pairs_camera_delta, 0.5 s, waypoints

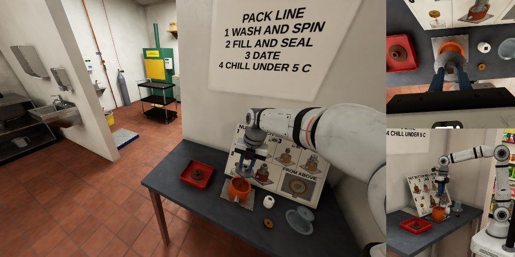R 223 160 546, 0 86 51, 89 24 -40, 27. Base. Camera 609, 0 -86 -51

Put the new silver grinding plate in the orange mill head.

position x=+0 y=+10 z=+7 grip=-27
